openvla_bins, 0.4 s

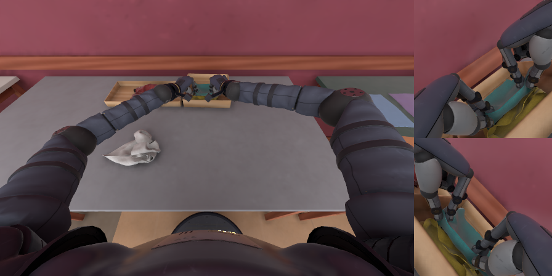R 31 -244 720, -13 13 98, -37 -93 7, 1, tips 15 34 126, 24 49 125, 7 51 127, -10 43 56, -22 41 51. L -64 -242 722, 34 13 93, -32 95 -1, 0, tips 14 -36 126, 24 -51 126, 6 -52 126, -10 -43 56, -22 -42 51. Base. Head 0 54. Camera 506, 0 -58 -81

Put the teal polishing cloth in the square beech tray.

128 127 128 126 128 128 0 127 127 128 128 129 128 128 128 128 128 128 128 128 128 128 128 127 128 128 128 128 0 128 130 129 128 126 129 128 127 129 128 128 128 128 128 128 128 128 128 128 128
